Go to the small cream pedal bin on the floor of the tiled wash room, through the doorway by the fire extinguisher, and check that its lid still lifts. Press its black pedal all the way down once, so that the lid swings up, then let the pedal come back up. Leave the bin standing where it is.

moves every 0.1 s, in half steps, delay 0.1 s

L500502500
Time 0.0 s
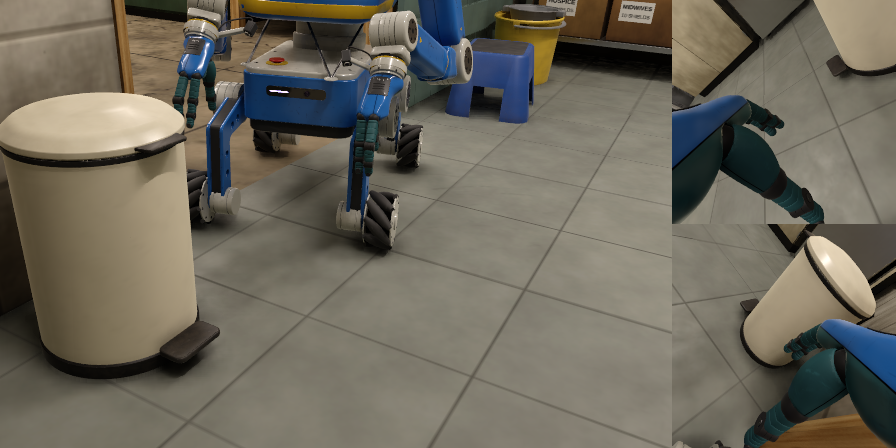C526 R439590546500600500477500403096t515488623i521606624m504606625e430573644 L521596514500600500524500597096t515512623i521394624m504394625e567573605

B502503500
B506509500
R502502498 B511519500
B516528500
B522537500
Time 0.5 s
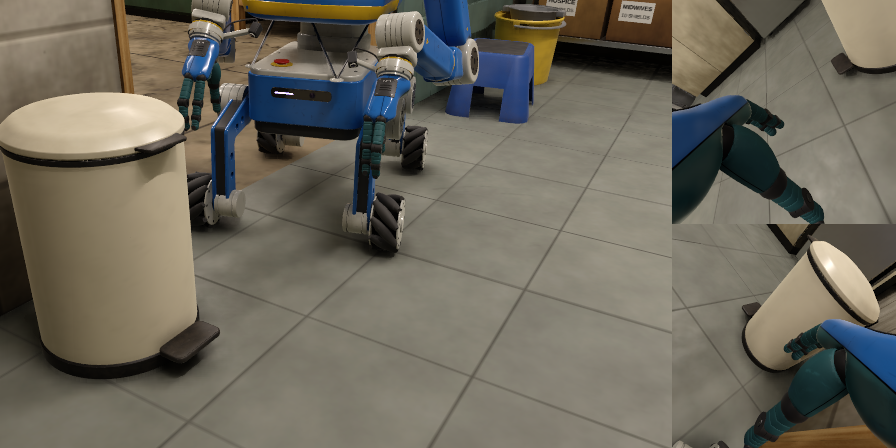C526 R445590541500600499478499403096t515488623i521606624m504606625e436573639 L526596509500600500524500597096t515512623i521394624m504394625e573573600

B527544500
B530550499
B533555499
B535558500
B536559500
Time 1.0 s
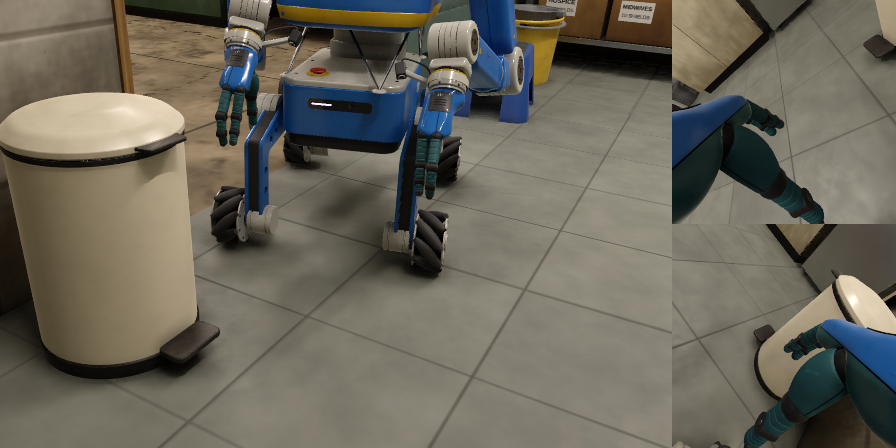C526 R467590519500600500477500403096t515488623i521606624m504606625e458573617 L549597487500600500524500597096t515512623i521394624m504394625e595573578

B536560500
B534557500
B532553500
B529548499
B526543499
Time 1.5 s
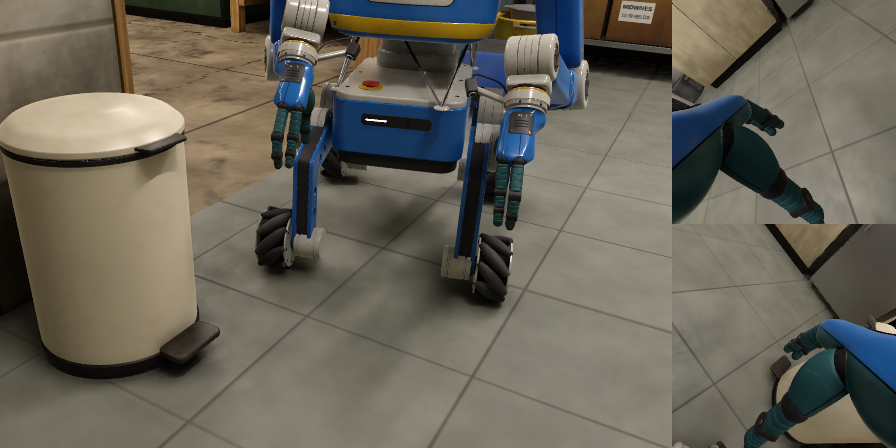C526 R491590495500600500477500403096t515488623i521606624m504606625e483573594 L573597463500600500524500597096t515512623i521394624m504394625e619573554

B521535500
B516527500
B510517500
B504507500
hold
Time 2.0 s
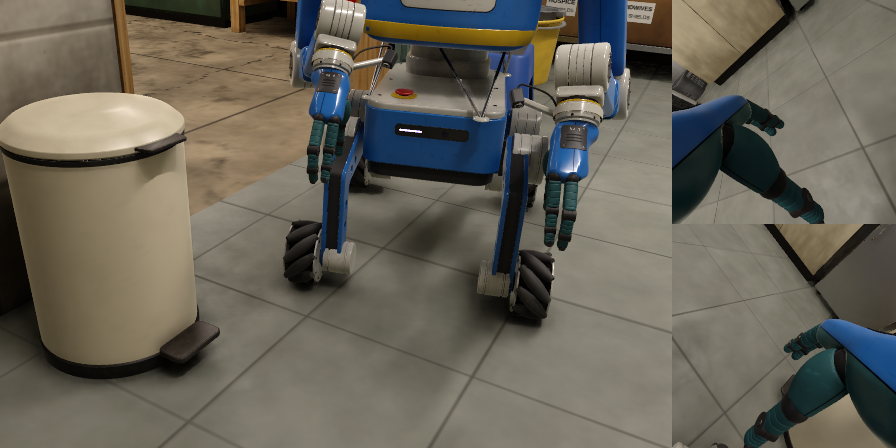C526 R502590485500600500477500403096t515488623i521606624m504606625e493573584 L583597453500600500524500597096t515512623i521394624m504394625e630573544

hold
L500500500
hold
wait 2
Rt504502501i500502499
Rt531521502i501510496m500507499
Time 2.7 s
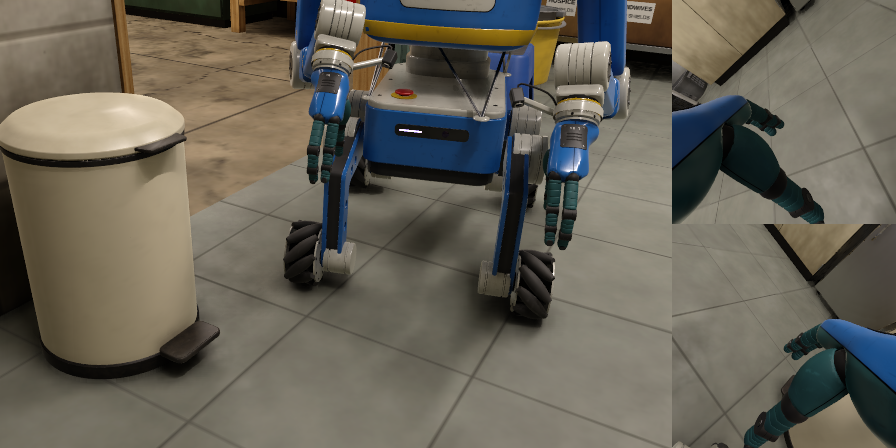C526 R502590486500600500477500403096t515488623i521606624m504606625e493573584 L583596453500600500524500597096t515512623i521394624m504394625e630573544

Rt555551491i503526485m500518496
Rt554578471i505533477m500531489
Rt519588454i504527477m500537480
Rt489568461i503517483m500524485
Ri501508491m500511491
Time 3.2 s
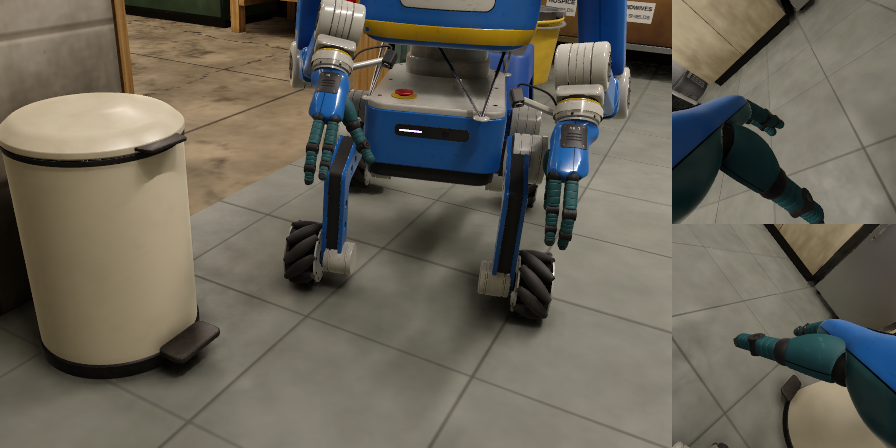C526 R502590486500600500477500403049t577578591i526637604m504645610e493573584 L583596453500600500524500597096t515512623i521394624m504394625e630573544

Rt489512493i500502498m500504496
Rt494498504i494482515m500484511
Rt492483511i491448527m500439520
Rt483469511i492422523m501403492
Rt473458503i496432509m502417458
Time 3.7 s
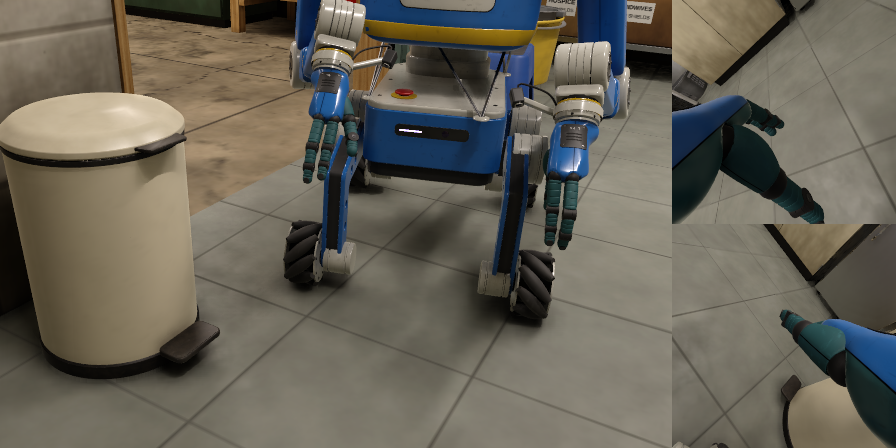C526 R502590486500600500477500403003t555590586i518607623m504608625e493573584 L583596453500600500524500597096t515512623i521394624m504394625e630573544

Rt471461494i500459498m503457454
Rt480473495i501484497
Rt490488496
Rt497497498m500500495
R494504494500502500500t497497498i501496499e490502493
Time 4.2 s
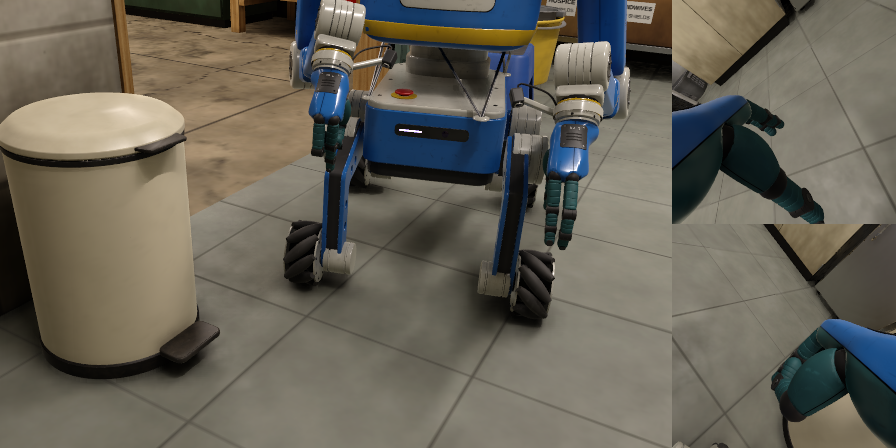C526 R502590486500600500477500403000t524547582i517552626m506544578e493573584 L583596453500600500524500597096t515512623i521394624m504394625e630573544

R479510479498504502500e477504481
R466518466498508504500t498498499e476506473
R457524457498510506500
R453528453498512506500
R449532449497512508500e476504463
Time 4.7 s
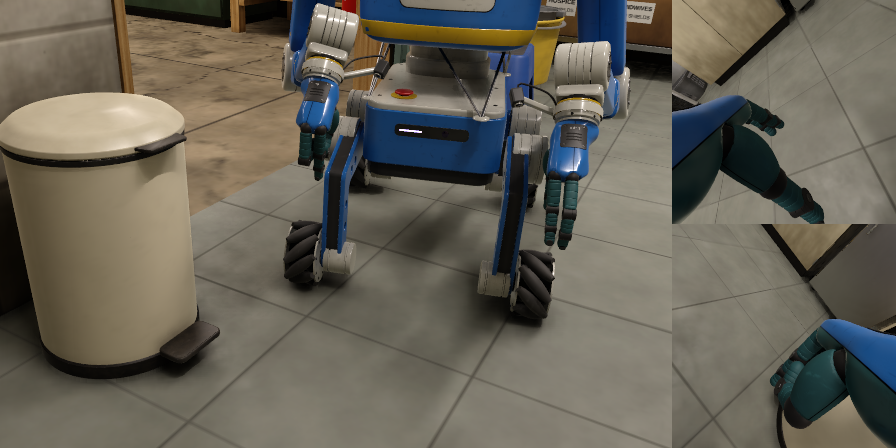C526 R494593479497600499472498404000t521544581i518548625m506544574e489574577 L583596453500600500524500597096t515512623i521394624m504394625e630573544

R445536449495514508500e472504466
R443540449497514508500e480504467
R443542451497516508500e492504466
R445542453495516510500
R447546455495516510500
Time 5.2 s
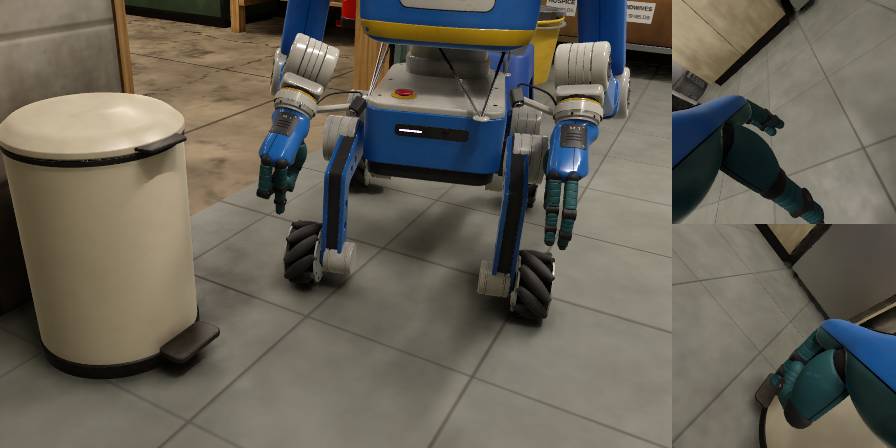C526 R480603466490599497460494409000t521544581i518548625m506544574e484575568 L583596453500600500524500597096t515512623i521394624m504394625e630573544

R447550457497516510500
R449552459497518510500
R454552467495518510500e500502470
R456554471495516510500e480498473
R456556475495516510500e476496471
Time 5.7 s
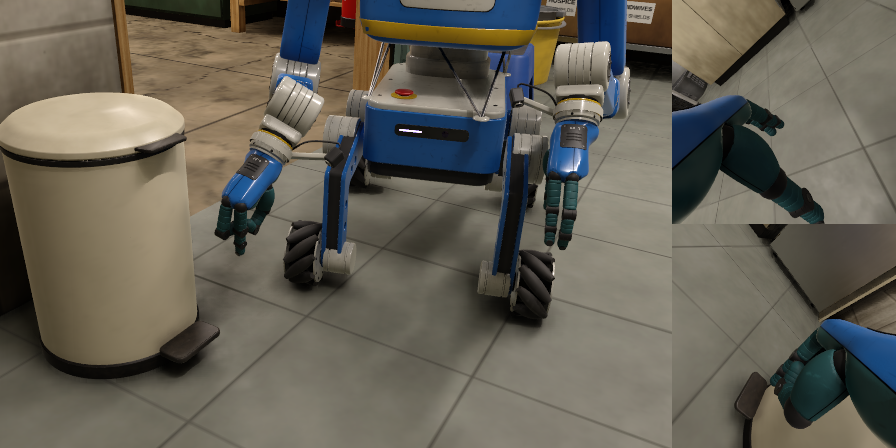C526 R467615456481598497448487416000t521544581i518548625m506544574e483576560 L583596453500600500524500597096t515512623i521394624m504394625e630573544

R459556481497516510500e490500473
R465556484497516508500e506502476
R469554488497514508500e504500476
R475554492497514508500e493496476
R478552495497514508500e489496477
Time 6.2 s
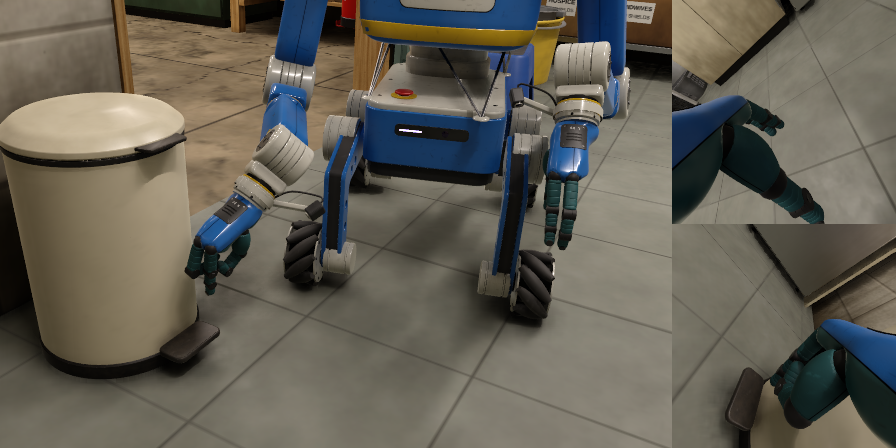C526 R457629452473596497438480424000t521544581i518548625m506544574e482575553 L583596453500600500524500597096t515512623i521394624m504394625e630573544

R478548497496512506500e497498478
R480544499496512506500e505500482
R486538503496510506500
R492530502498508504500
R496514500
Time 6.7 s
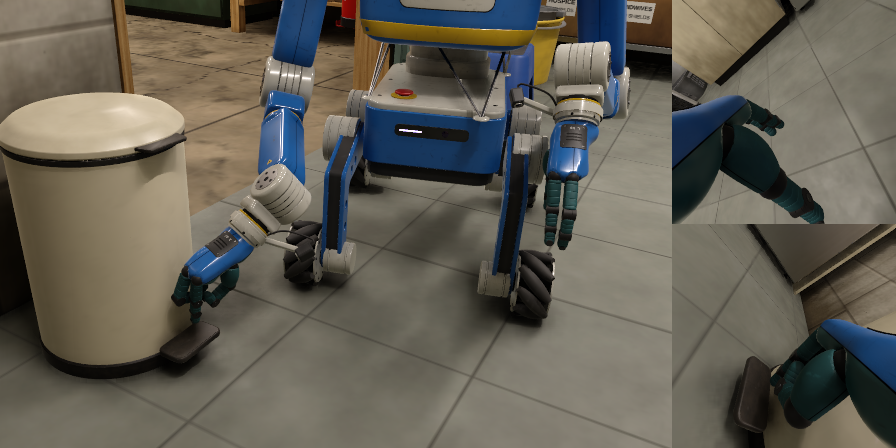C526 R452641452467594498432475431000t521544581i518548625m506544574e482575549 L583596453500600500524500597096t515512623i521394624m504394625e630573544

R498504500
hold
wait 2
R500504500
R500510498e490496495
R500514498e483494491
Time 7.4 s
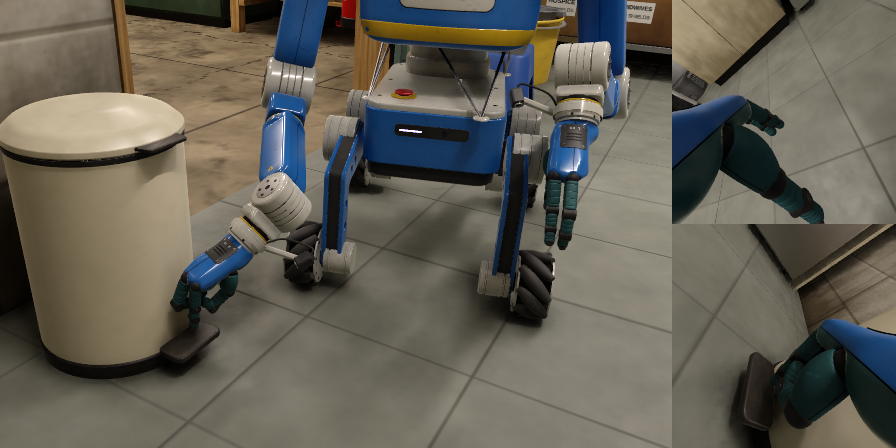C526 R452642452467594498431475432000t521544581i518548625m506544574e482575548 L583596453500600500524500597096t515512623i521394624m504394625e630573544

R498512498e481494491
R500512498
R498512496
R500510498
R500508500
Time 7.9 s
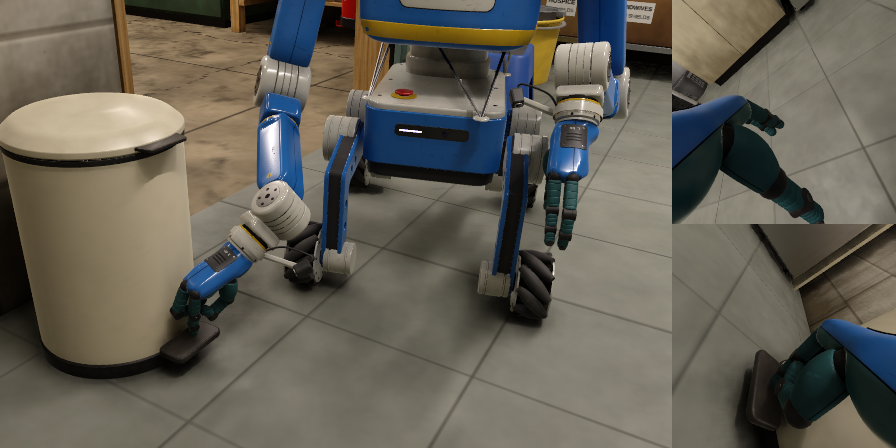C526 R452645451467594498431474432000t521544581i518548625m506544574e480574546 L583596453500600500524500597096t515512623i521394624m504394625e630573544

R500508502
R500508500
R502510500
R502514502500500500500i499500500
R502516502
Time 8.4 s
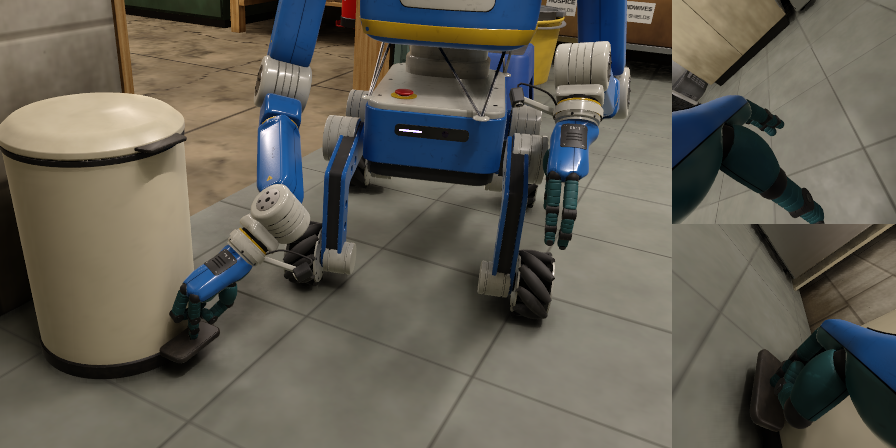C526 R452646451466594498431474432000t521544581i518547624m506544574e480574545 L583596453500600500524500597096t515512623i521394624m504394625e630573544

R502520502
R502522504
R502522504i499502501
R502522504
R500522504
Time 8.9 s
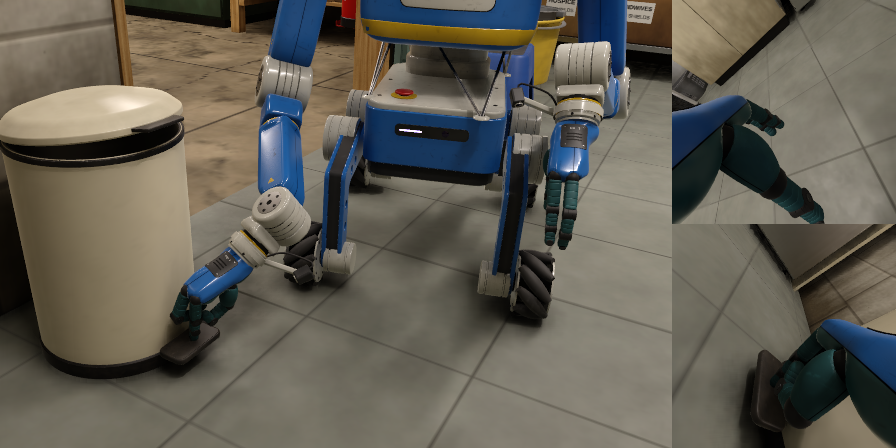C526 R452647451466594497432473432000t521544581i517547624m506544574e481574545 L583596453500600500524500597096t515512623i521394624m504394625e630573544

R502522504
R502522504i499503501
R502522504
R500522502
R500520502
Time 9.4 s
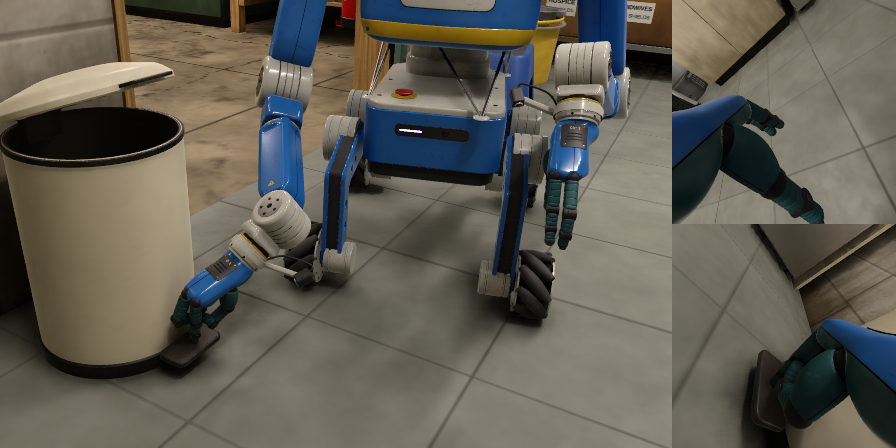C526 R452648451466594497432473432000t521544581i517547624m506544574e481574544 L583596453500600500524500597096t515512623i521394624m504394625e630573544

R500520502
R502520504i499503501
R502520504
R500520502
R500518502i499503501
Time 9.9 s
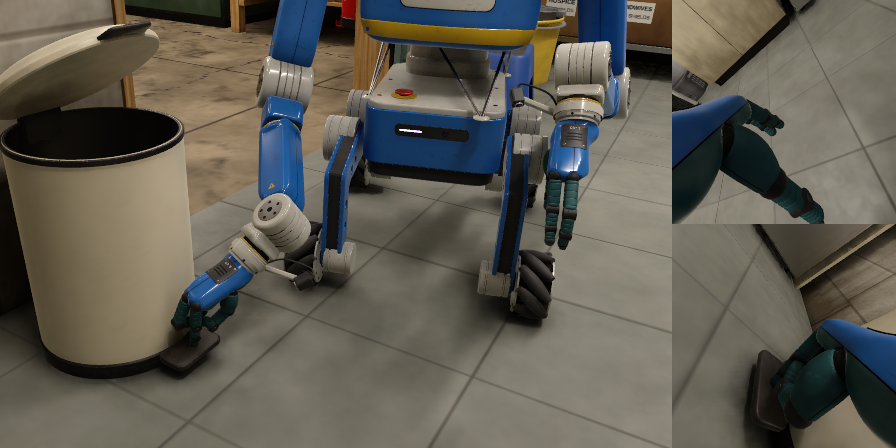C526 R452650451466594497432473432000t521544581i517548624m506544574e481574543 L583596453500600500524500597096t515512623i521394624m504394625e630573544

R500518502
R500518502
R500518502
R500518504
R500518504
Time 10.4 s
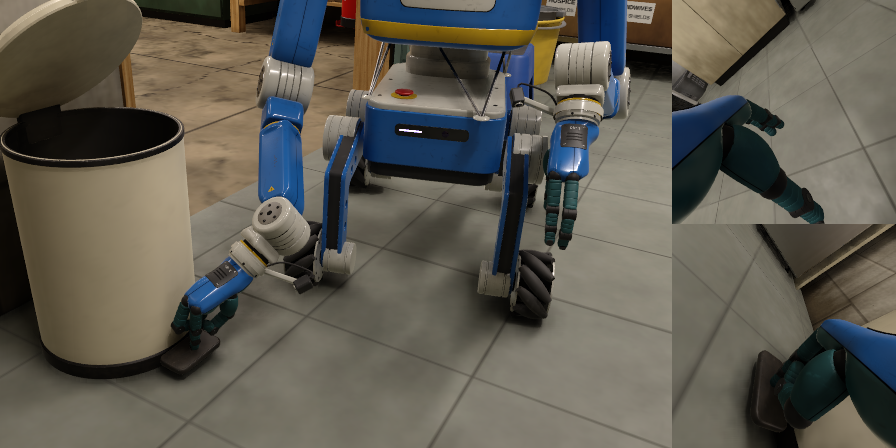C526 R452651451466594497432474432000t521544581i517548624m506544574e481574543 L583596453500600500524500597096t515512623i521394624m504394625e630573544

R500518504
R500518504i499503501
R500516504
hold
hold
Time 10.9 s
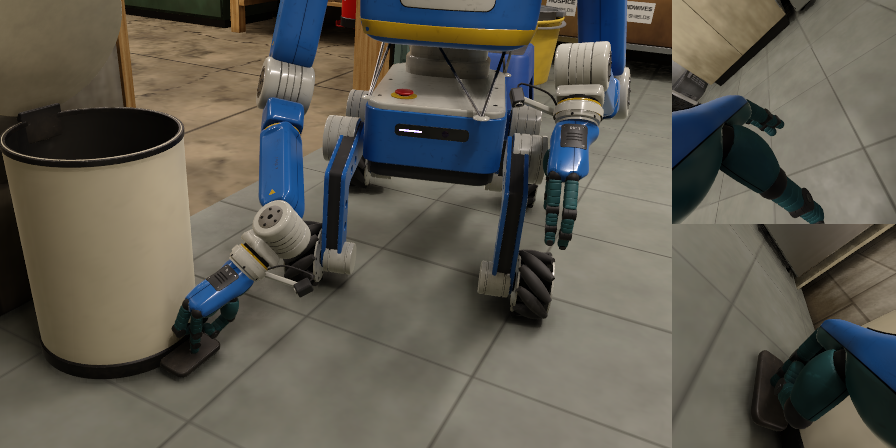C526 R452653451466594498432474432000t521544581i517549625m506544574e482574542 L583596453500600500524500597096t515512623i521394624m504394625e630573544

R498510502
hold
Ri500501500
hold
R500510502
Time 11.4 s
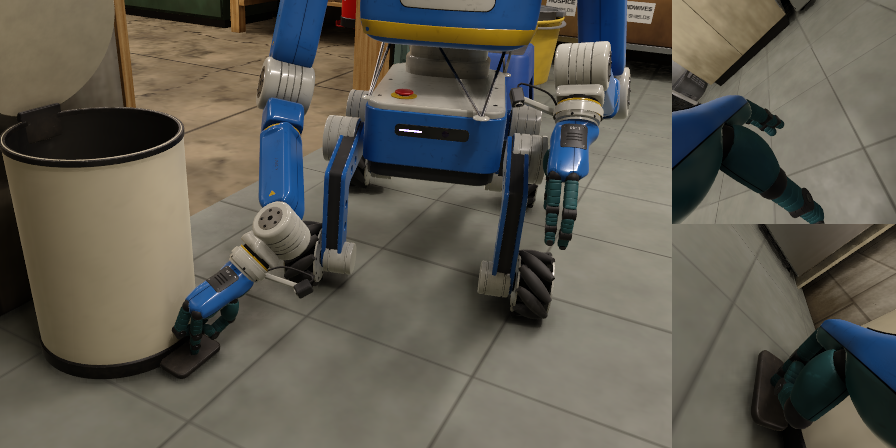C526 R452653451466594498432474432000t521544581i517549625m506544574e482574542 L583596453500600500524500597096t515512623i521394624m504394625e630573544

R500512502i499504501
hold
R500514504i499505502
R500516504
Ri499504501
R500502500500500500500i500501500
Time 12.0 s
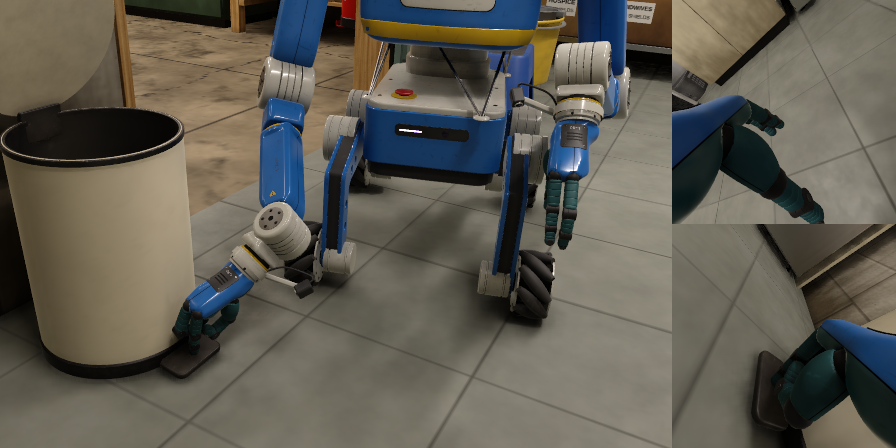C526 R452653451466594497432473432000t521544581i517550625m506544574e482574542 L583596453500600500524500597096t515512623i521394624m504394625e630573544

R498502502i500499500
Ri500497499
R498504502
Ri500499499
Ri500501500
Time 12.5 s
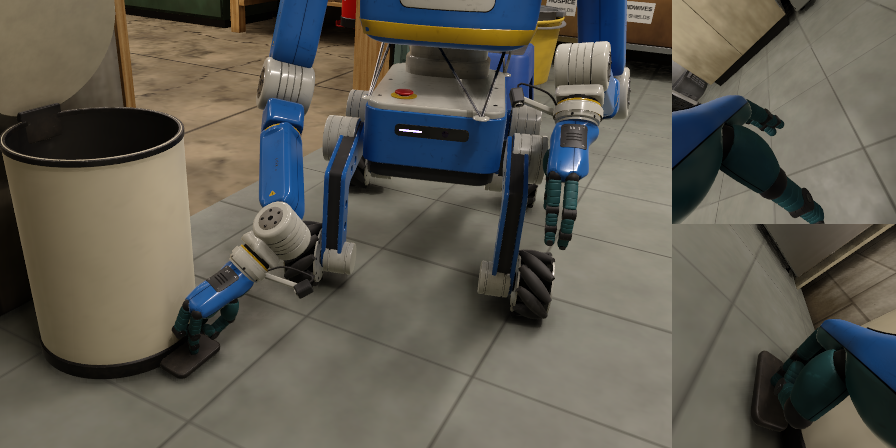C526 R452653451466594497432473432000t521544581i517549625m506544574e482574542 L583596453500600500524500597096t515512623i521394624m504394625e630573544

Ri499502501
R500502502502500498500i500497499
R500498502
R498496502i500499499
R500494502
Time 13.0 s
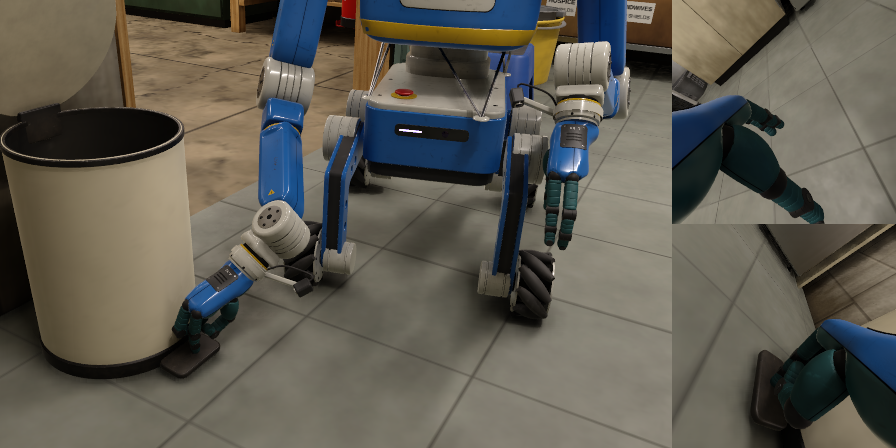C526 R452653451467594498431474432000t521544581i517547624m506544574e481574543 L583596453500600500524500597096t515512623i521394624m504394625e630573544

R500494500
R500494500i501496498
R500494500i500499500
R500494500i501494498
R500492498i500498499
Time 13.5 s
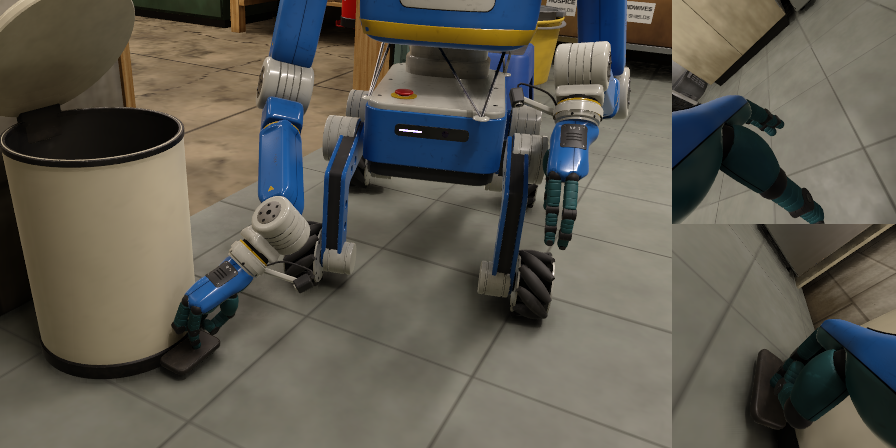C526 R452651451467594498431474432000t521544581i518546623m506544574e481574544 L583596453500600500524500597096t515512623i521394624m504394625e630573544

R500492498i501496498
R500494500i501496498
R500496502
R500496502i500496499
R502498502500500500500i501496498
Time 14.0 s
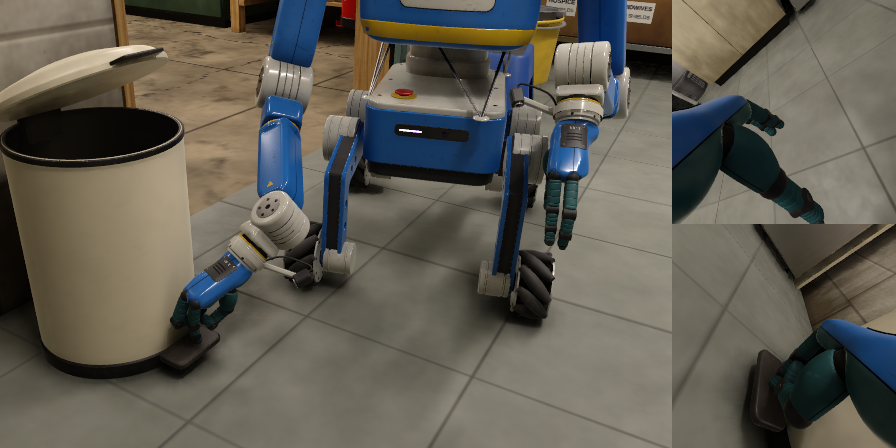C526 R452648451467594498432474432000t521544581i518541621m506544574e481574544 L583596453500600500524500597096t515512623i521394624m504394625e630573544

R502498502i501494497
R502500502
R500500502
R500500504
R502500504i500499500
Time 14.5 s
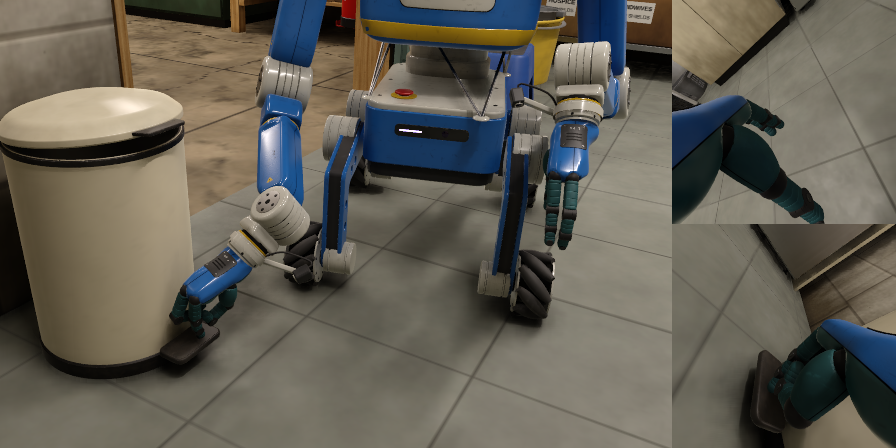C526 R451646451466594497432474432000t521544581i520537619m506544574e481574545 L583596453500600500524500597096t515512623i521394624m504394625e630573544

R502500504
R502498502i499500500
R500496500i500499499
R500492500i499503501
R498492500i498508504
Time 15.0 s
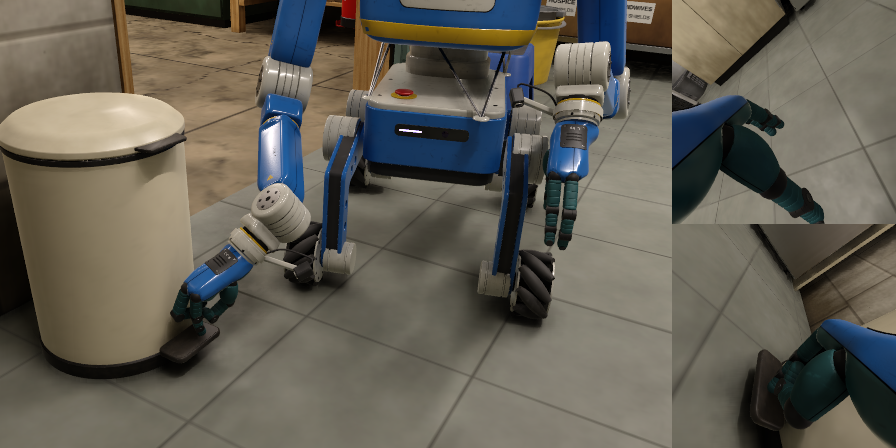C526 R452645451467594498432474432000t521544581i519537620m506544574e481575546 L583596453500600500524500597096t515512623i521394624m504394625e630573544

R500490500i498509505
R500486500
R504476500500498498500i500503501
R508468498502494496500
R514462497502490496500
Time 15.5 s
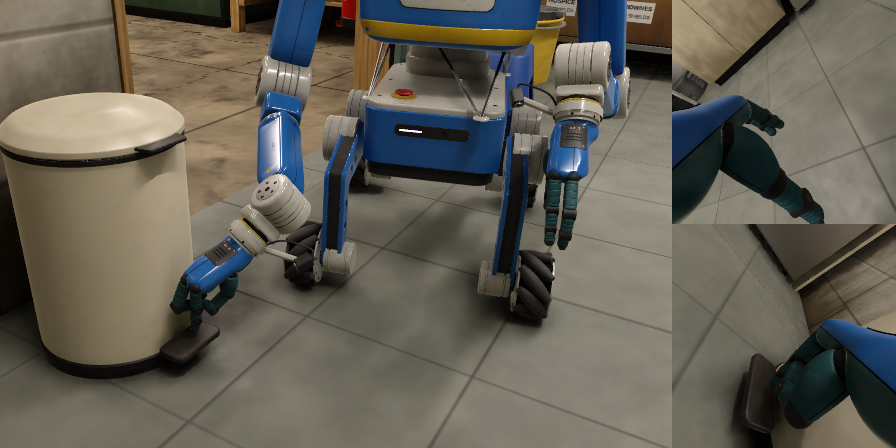C526 R453640451468595498432475430000t521544580i518546624m506544574e480575548 L583596453500600500524500597096t515512623i521394624m504394625e630573544

R518458499502488494500
R522454503503486492500
R524448502503486492500
R526448506503484492500e477494521
R531446510503484490500
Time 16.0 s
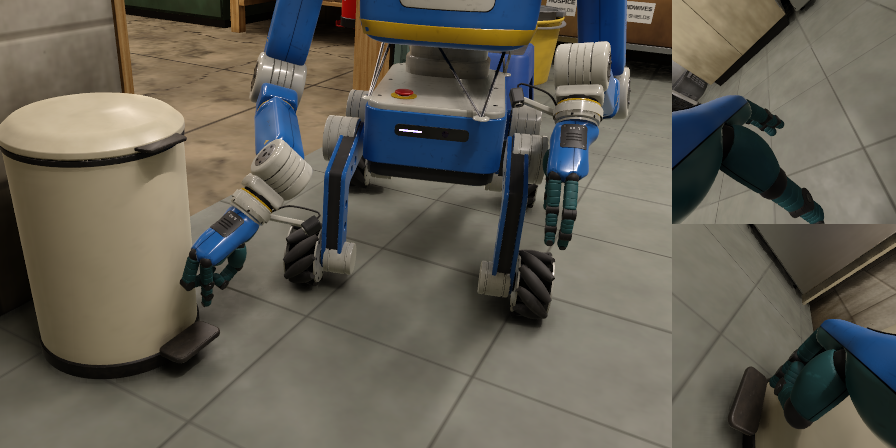C526 R458628451474597497440481422000t521544580i518546624m506544574e476574554 L583596453500600500524500597096t515512623i521394624m504394625e630573544

R535446512503482490500
R537446516503482490500
R539448522505482490500
R542448525505482490500
R544450531503480488500
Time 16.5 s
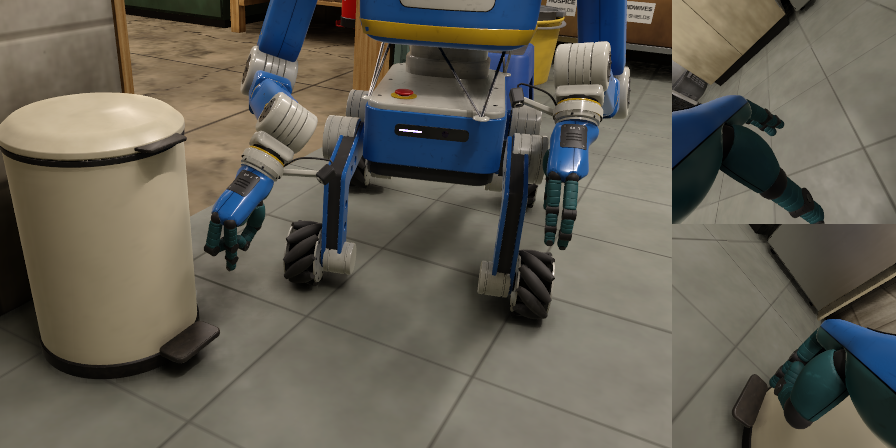C526 R468615455484599497452489413000t521544580i518546624m506544574e472573559 L583596453500600500524500597096t515512623i521394624m504394625e630573544

R544454533503482488500
R546458537505482490500
R549460539505482490500e485492523
R549464541503484490500e486492525
R547470541503484490500e492494525
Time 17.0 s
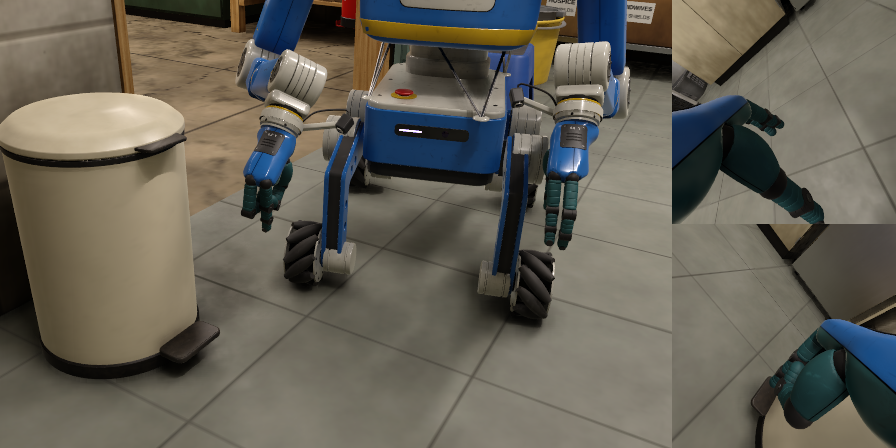C526 R480604465493600498465496406000t521544580i518546624m506544574e469571566 L583596453500600500524500597096t515512623i521394624m504394625e630573544

R545472541503486492500e498496524
R543476541503486492500
R538480536504488494500
R532484534504490494500
R521488523502494496500
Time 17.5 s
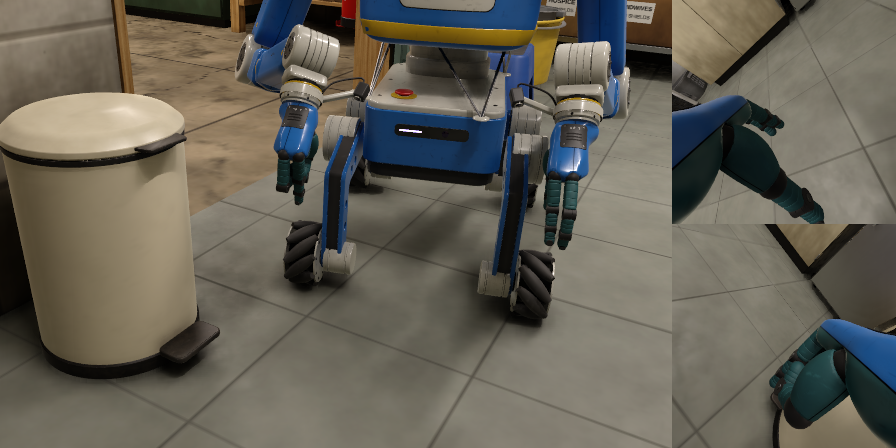C526 R491598474500600500476500403000t521544580i518546624m506544574e469570572 L583596453500600500524500597096t515512623i521394624m504394625e630573544

hold
hold
hold
Ri499503501
Rt500501509i498513504m500500507
Rt497489533i498530505m499506526
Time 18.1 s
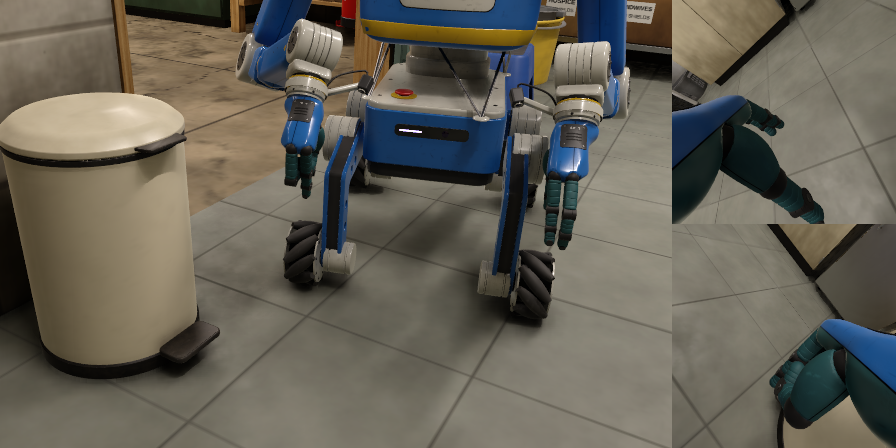C526 R492598475501600500477501403000t521544582i517550625m506544576e469570573 L583596453500600500524500597096t515512623i521394624m504394625e630573544

Rt495462543i501548501m498531545
Rt495445530i503546497m498555541
Ri505530496m499550523
Rt499477499i504515496m501533505
Rt500491499m501515500
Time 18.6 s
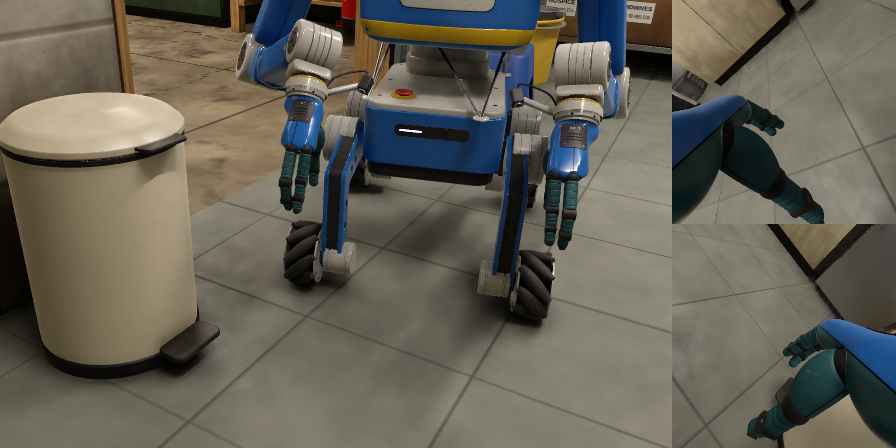C526 R492598475501600501477501403095t516491624i520603625m504599626e469570573 L583596453500600500524500597096t515512623i521394624m504394625e630573544

Rt500497499
Ri500501500m500503500
hold
hold
hold
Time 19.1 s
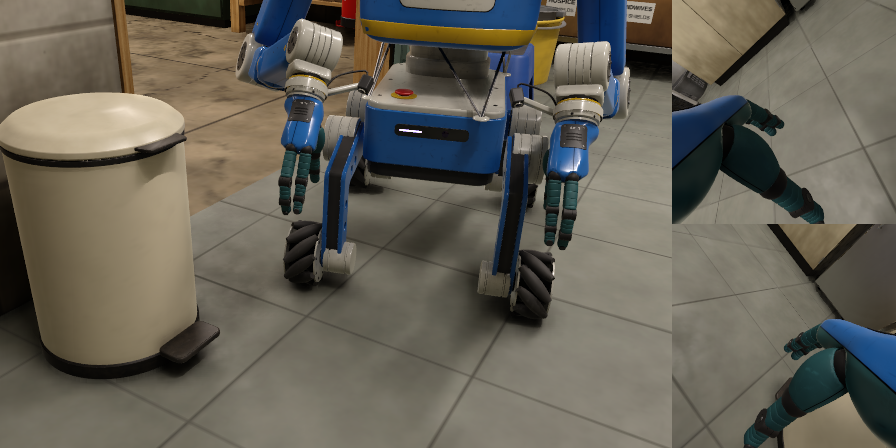C526 R492598475501600500477501403096t516488623i521606624m504606626e469570573 L583596453500600500524500597096t515512623i521394624m504394625e630573544

hold
hold
hold
hold
hold
